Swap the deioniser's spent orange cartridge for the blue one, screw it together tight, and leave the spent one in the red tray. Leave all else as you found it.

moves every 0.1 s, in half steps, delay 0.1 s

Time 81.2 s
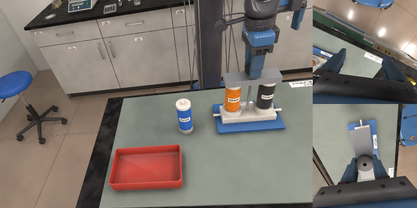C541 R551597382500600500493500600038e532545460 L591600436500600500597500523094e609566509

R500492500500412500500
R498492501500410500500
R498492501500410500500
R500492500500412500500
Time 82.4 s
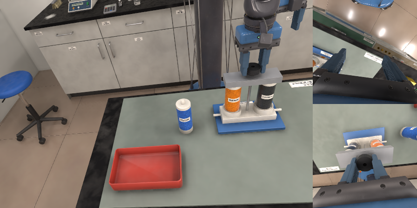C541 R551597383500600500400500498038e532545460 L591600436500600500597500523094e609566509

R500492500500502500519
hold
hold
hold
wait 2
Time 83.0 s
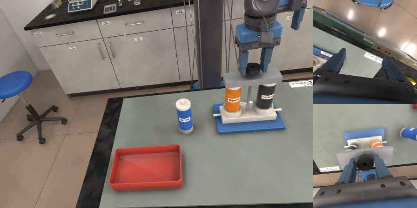C541 R551596382500600500400500498053e532544460 L591600436500600500597500523094e609566509

hold
hold
hold
hold
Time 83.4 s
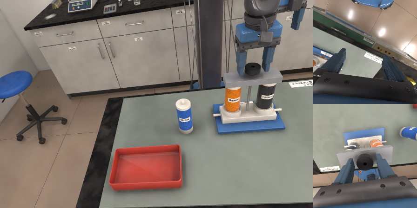C541 R551596382500600500400500498057e532544460 L591600436500600500597500523094e609566509

hold
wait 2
R499500503
hold
R500500500
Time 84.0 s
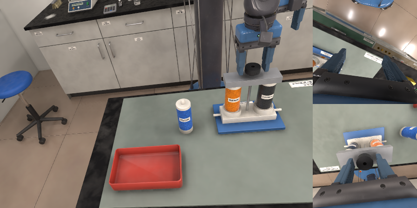C541 R551596383500600500400500499057e532544460 L591600436500600500597500523094e609566509

hold
hold
R501502502500514500500
R501504502500530500500
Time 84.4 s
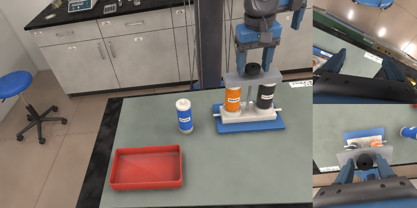C541 R551597383500600500400500500057e532544460 L591600436500600500597500523094e609566509

R500502500500548500500
R500500500500564500500
R498498501500580500500
R498498501500594500500
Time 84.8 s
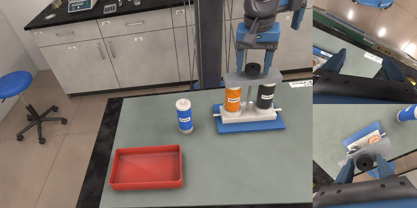C541 R551597383500600500409500541057e532544460 L591600436500600500597500523094e609566509

R500498500500600500500
R500500500500600500500
R500500500500602500500
R500500500501602502500
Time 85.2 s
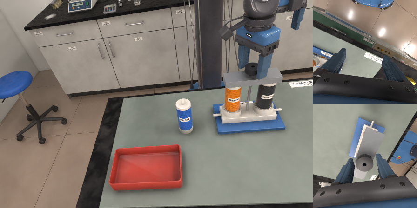C541 R551597383500600500462500593057e532545460 L591600436500600500597500523094e609566509

R500498500501600502500
R503498501500600500500
R501498502500602500500
R500500500500602500500
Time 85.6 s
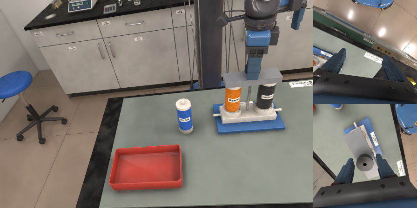C541 R551597382500600500538500592057e532544460 L591600436500600500597500523094e609566509

R500500500500602500500
R500500500500600500500
R500498500500600500500
R501498502500602500500
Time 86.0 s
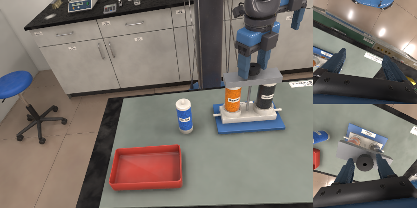C541 R551597382500600500592500539057e532544460 L591600436500600500597500523094e609566509

R501500502500600500500
R499500503500600500500
R498498501500602500500
R500500500500602500500
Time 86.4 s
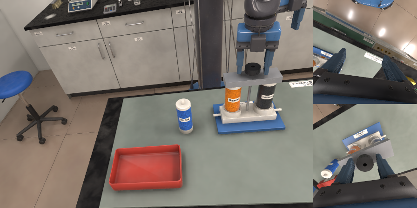C541 R551597382500600500593500463057e532544460 L591600436500600500597500523094e609566509

R500500500500600500500
R500498500500602500500
R500498500498602501500
R500500500498600501500
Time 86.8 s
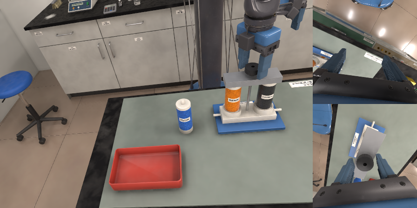C541 R551597382500600500540500408057e532544460 L591600436500600500597500523094e609566509

R501500502500600500500
R501498502500600500500
R500498500500602500500
R500500500500600500500
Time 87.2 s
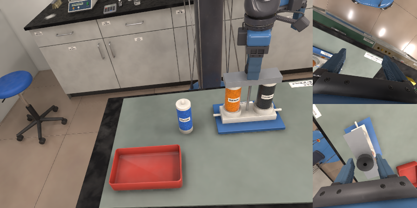C541 R551597383500600500464500407057e533544460 L591600436500600500597500523094e609566509

R500500500500586500500
R498500501500570500500
R498498501500554500500
R500498500500538500500
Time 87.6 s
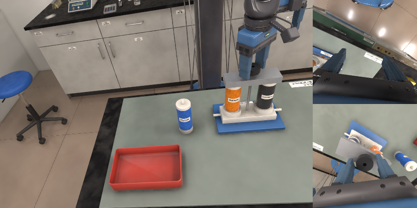C541 R551597382500600500417500444057e532544460 L591600436500600500597500523094e609566509

R500500500498520501500
R501500502
R501500502500500500500
hold
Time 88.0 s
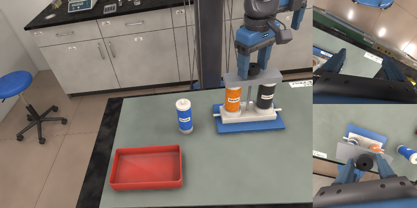C541 R551597383499600500410499456057e532545460 L591600436500600500597500523094e609566509

R500498500500500500460
R500498500500500500460
R500500500500500500460
hold
R500498500500500500460
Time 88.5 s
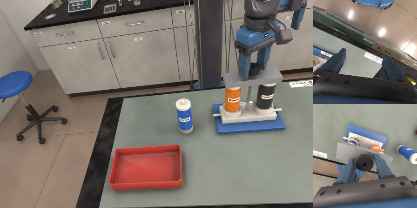C541 R551597383500600500410500456044e532544460 L591600436500600500597500523094e609566509

R500498500500500500461
hold
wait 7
R500494500500486500500
R498490501500472500500
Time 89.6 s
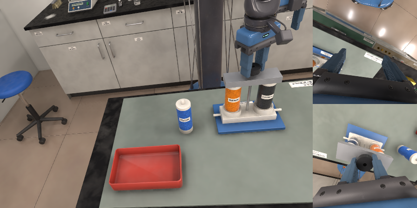C541 R551597383499600500411500455038e532544460 L591600436500600500597500523094e609566509

R500490500500458500500
R500490500500444500500
R500490500499428498500
R500490500499416498500
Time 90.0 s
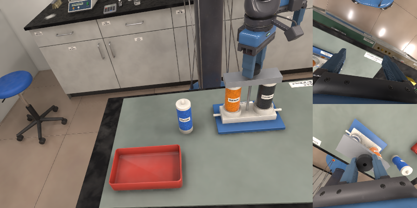C541 R551597382500600500434500425038e532545460 L591600435500600500597500523094e609566509

R500490500500412500500
R500490500500412500500
R500490500500410500500
R500490500500410500500
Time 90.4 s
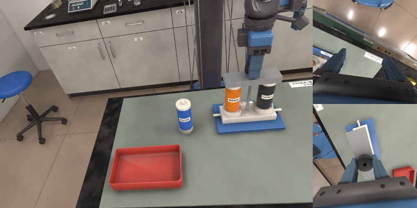C541 R551597382500600500495500400038e532545460 L591600435500600500597500523094e609566509

R500490500500412500500
R500490500500412500500
R500490500500410500500
R500490500500410500500
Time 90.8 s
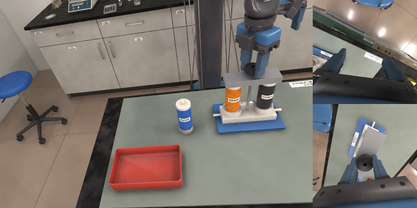C541 R551597382500600499559500419038e532545460 L591600435500600500597500523094e609566509

R500492500502412499500
R499500503502412499500
R499502503500410500500
R501502502500410500500
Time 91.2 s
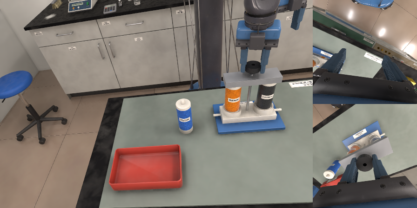C541 R551596382501600500597499475038e532544460 L591600436500600500597500523094e609566509

R501500502500412500500
R501498502500412500500
R499500503500410500500
R500500500500410500500
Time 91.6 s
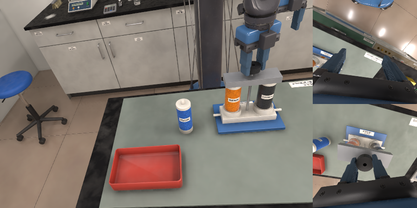C541 R551596382501600500591499542038e532544460 L591600436500600500597500523094e609566509

R500500500500412500500
R500498500498412501500
R500498500498410501500
R501498502500410500500
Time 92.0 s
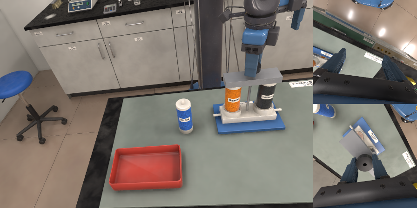C541 R551596382500600500543500590038e532544460 L591600436500600500597500523094e609566509

R501498502500412500500
R498500501500410500500
R498500501500410500500
R500498500500412500500
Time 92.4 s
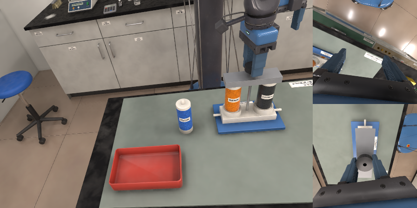C541 R551596382500600501476500597038e532544460 L591600436500600500597500523094e609566509

R501498502500412500500
R501500502500410500500
R501500502498410501500
R500498500498414501500
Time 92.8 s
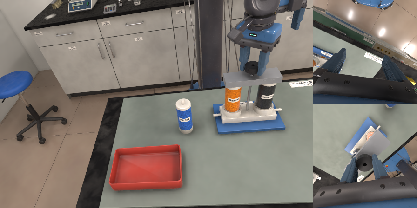C541 R551596383500600501420500560038e532544460 L591600436500600500597500523094e609566509

R500498500500424500500
R500498500500436500500
R500500500500452500500
R500500500500468500500
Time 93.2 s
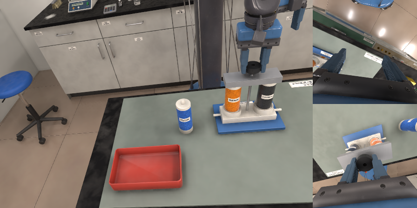C541 R551596382500600500400500510038e532544460 L591600436500600500597500523094e609566509

R500498500500484500500
R499498503500494500500
hold
hold
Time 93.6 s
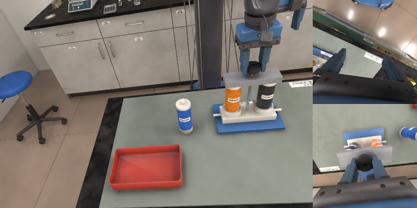C541 R551596383500600500400500498038e532544460 L591600436500600500597500523094e609566509

R500492500
R500484500
R500476500
R500472500500502500500
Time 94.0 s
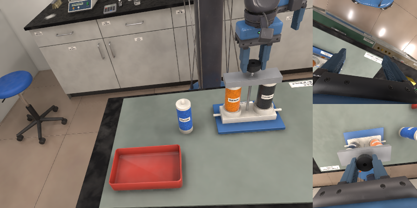C541 R551594383500600500400500498038e532544460 L591600436500600500597500523094e609566509

R492478506500506500500
R482486514500510500500
R469494524502520499500
R459498530500528500500
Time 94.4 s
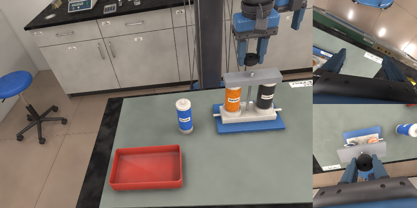C541 R548590384500600500400500505038e531546461 L591600436500600500597500523094e609566509

R451500534500532500500
R448498535502534499500
R445502534502534499500
R444510532501532502500
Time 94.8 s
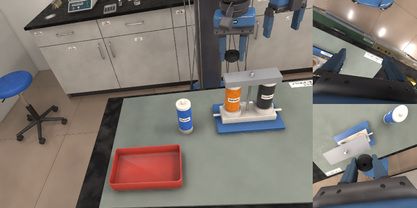C541 R537590392500600500404500529038e526553467 L591600436500600500597500523094e609566509

R444516528501528502500
R444522526500526500500
R447528524500524500500
R447532524500524500500
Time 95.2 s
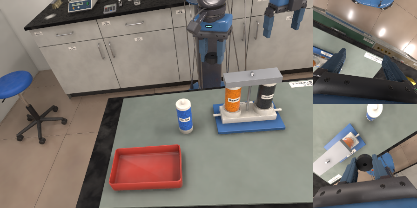C541 R525594398500600500413500549038e520560473 L591600436500600500597500523094e609566509

R448536522501524502500
R450538521501524502500
R450538521500524500500
R450540521500526500500
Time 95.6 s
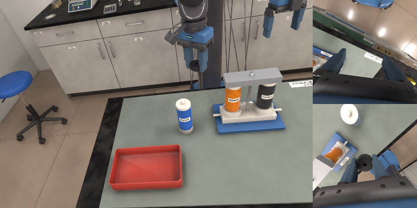C541 R513602403500600500424499565038e515564479 L591600436500600500597500523094e609566509

R453540518500526500500
R452542516500526500500
R452544516500528500500
R457544516498528501500
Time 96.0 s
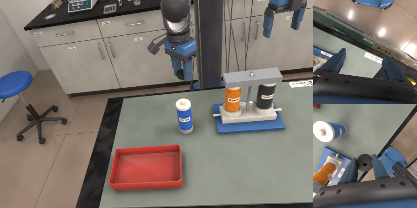C541 R503612407500600501439500579038e511567484 L591600436500600500597500523094e609566509

R458546513499526503500
R460550513501526502500
R462550512500526500500
R463550511500524500500
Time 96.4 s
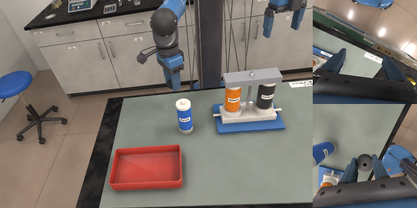C541 R494623410500600501456499590038e508569487 L591600436500600500597500523094e609566509

R464550508500524500500
R468548507498524501500
R480542504498514501500
R494536502
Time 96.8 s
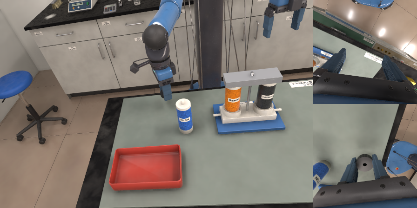C541 R486634411500600500473500596038e505569488 L591600436500600500597500523094e609566509

R500528500
R502522499
R502514499
R500510500
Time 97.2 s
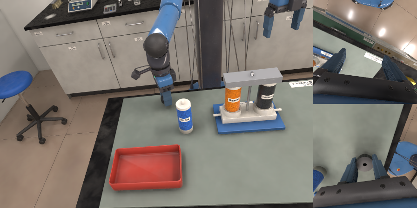C541 R486640411500600500473500596038e505569488 L591600436500600500597500523094e609566509

R500506500
R500504500500502500500
hold
hold
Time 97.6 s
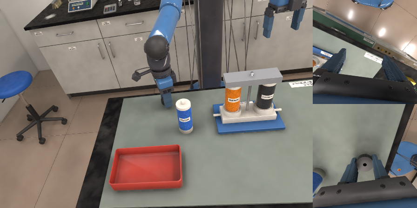C541 R486642411500600500474500597038e505568487 L591600436500600500597500523094e609566509

hold
R499500503
R499502503
R500502500
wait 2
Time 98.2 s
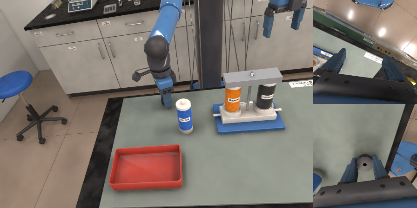C541 R486642411500600500474500597038e505568487 L591600436500600500597500523094e609566509

hold
R501500502500500500532
hold
hold
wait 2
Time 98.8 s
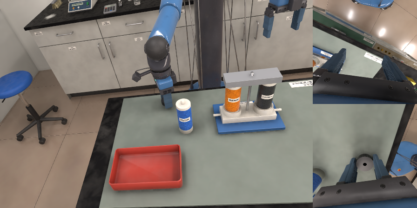C541 R486642411500600500474500597049e505569487 L591600436500600500597500523094e609566509

hold
hold
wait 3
R500490500
R500478500
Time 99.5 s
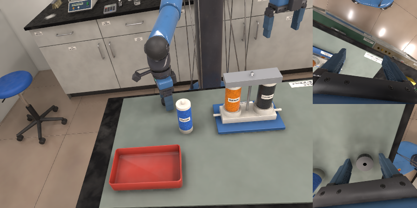C541 R486642411500600500474500597070e505569487 L591600436500600500597500523094e609566509

R502466499
R504458498
R507446497
R514438496
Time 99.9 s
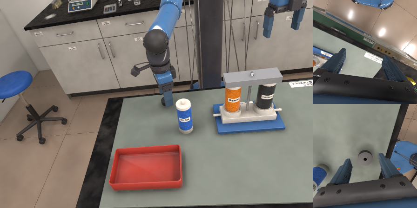C541 R486635411500600500474500597070e505569488 L591600436500600500597500523094e609566509

R524440494500504500500
R531444491500506500500
R537448489502508499500
R542452487502508499500
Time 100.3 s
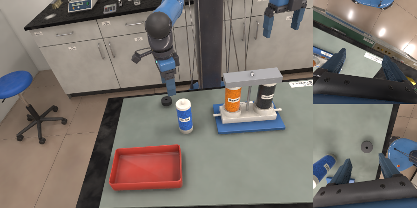C541 R491622410500600500476500597070e507569488 L591600436500600500597500523094e609566509

R547454487500508500500
R549456488500510500500
R548458486500510500500
R549460483500510500500
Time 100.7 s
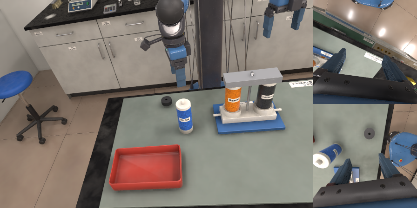C541 R501612407499600500483500599070e510568485 L591600436500600500597500523094e609566509

R551460483501508497500
R553462482501508497500
R552464478500508500500
R552466478500508500500
